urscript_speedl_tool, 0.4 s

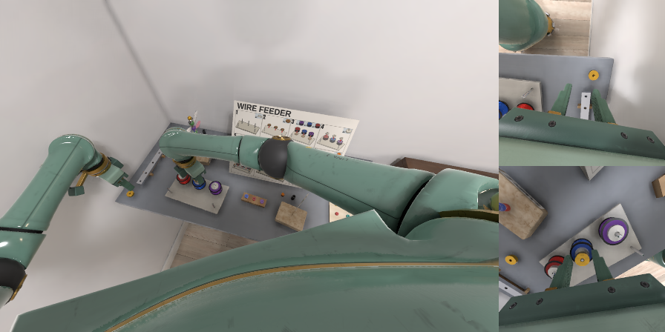R -202 566 300, 0 100 0, 75 0 -66, 36. L -451 549 262, 0 100 0, -91 0 42, 38. Base. Head -15 58. Camera 640, 0 85 53, 100 0 0

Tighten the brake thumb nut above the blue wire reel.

speedl(in_tool([0.000, -0.002, 0.000, 0.00, 0.00, -0.12]), a=5) # right
rq_move(254) # right
speedl(in_tool([0.000, 0.000, 0.000, 0.00, 0.00, 0.00]), a=5) # left
rq_move(167) # left
set_base([0.000, 0.000, 0.000])
set_head([0.00, 0.00])
